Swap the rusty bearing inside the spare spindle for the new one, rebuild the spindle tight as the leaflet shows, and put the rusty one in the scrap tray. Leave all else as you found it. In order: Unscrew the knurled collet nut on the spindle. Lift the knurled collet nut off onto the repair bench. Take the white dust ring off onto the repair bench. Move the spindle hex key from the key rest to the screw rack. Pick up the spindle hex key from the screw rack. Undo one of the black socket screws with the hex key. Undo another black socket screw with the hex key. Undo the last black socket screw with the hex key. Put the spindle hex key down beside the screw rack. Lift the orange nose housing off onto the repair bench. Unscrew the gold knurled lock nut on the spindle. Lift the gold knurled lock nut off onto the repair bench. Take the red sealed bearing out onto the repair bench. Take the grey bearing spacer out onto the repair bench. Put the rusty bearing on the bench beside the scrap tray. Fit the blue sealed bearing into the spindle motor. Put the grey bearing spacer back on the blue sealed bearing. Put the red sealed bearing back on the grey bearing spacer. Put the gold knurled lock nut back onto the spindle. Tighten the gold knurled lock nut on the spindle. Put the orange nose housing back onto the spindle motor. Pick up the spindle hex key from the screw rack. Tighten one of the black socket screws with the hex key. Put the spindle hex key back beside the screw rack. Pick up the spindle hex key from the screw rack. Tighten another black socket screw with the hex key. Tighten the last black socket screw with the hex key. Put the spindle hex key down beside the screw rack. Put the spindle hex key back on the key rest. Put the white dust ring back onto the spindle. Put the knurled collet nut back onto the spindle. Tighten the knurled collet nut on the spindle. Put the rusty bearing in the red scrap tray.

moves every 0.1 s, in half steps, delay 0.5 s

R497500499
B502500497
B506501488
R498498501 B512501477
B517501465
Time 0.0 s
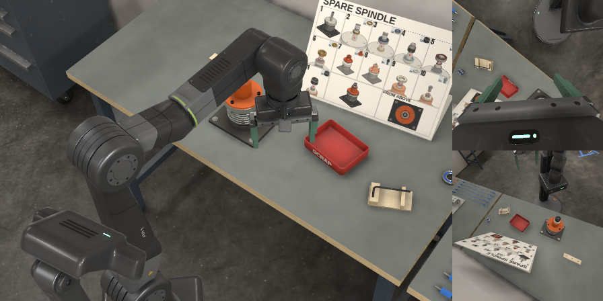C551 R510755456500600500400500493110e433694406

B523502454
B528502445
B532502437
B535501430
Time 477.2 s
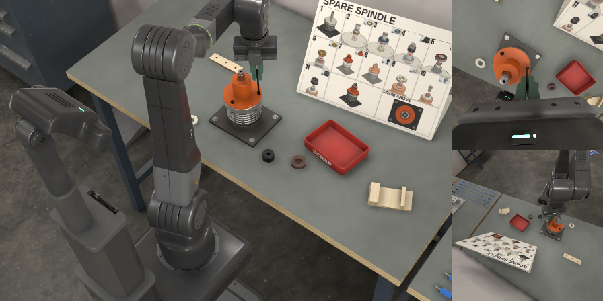C551 R498790541500600501600500492004e454696468

R502494499500474500500
R503498500500440500500
R503500500500406500500
R504500499500390500500
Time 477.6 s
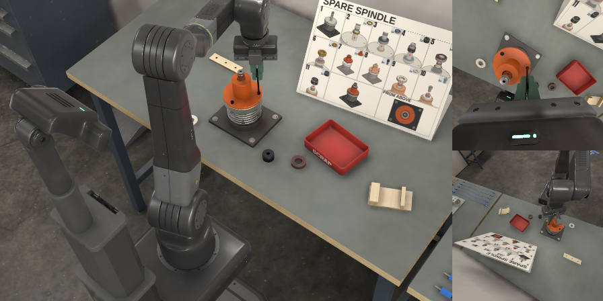C551 R498790541500600500600500492004e454696468

R503500500500388500500
R501500502500388500500
R501498502500386500500
R503498503500386500500
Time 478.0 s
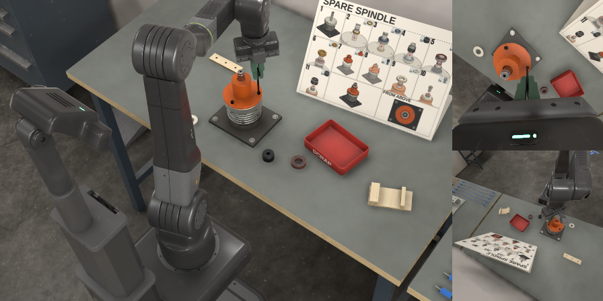C551 R498789542500600500597500525004e454696468

R501500504500388500500
R500500503500388500500
R497498503500386500500
R496498501500386500500
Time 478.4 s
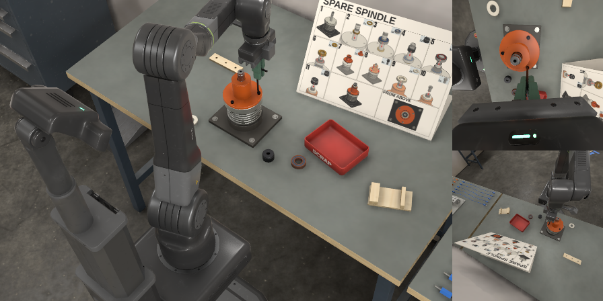C551 R499789542500600500547500588004e454696469

R496500501500388500500
R497500500500388500500
R497500500500386500500
R496498501500386500500
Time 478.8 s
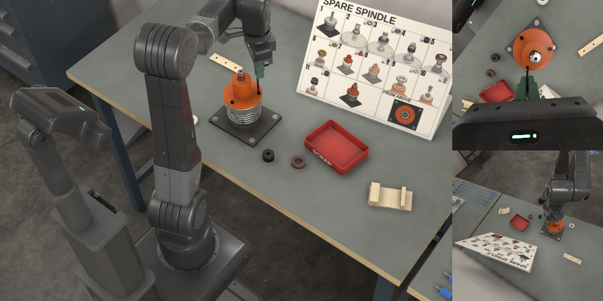C551 R499789543500600500465500594004e454696469

R494498500500388500500
R495498497500388500500
R496500495500386500500
R496500495500386500500
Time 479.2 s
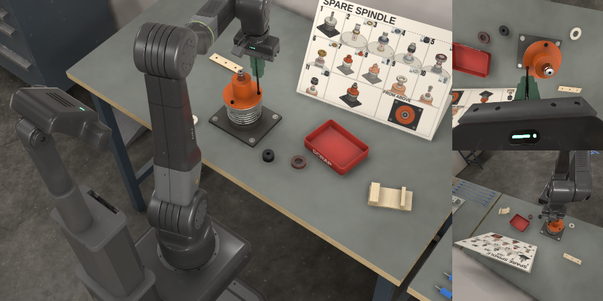C551 R498789543500600500407500536004e454696470

R497500497500388500500
R498498494500388500500
R498498494500386500500
R499498493502386499500
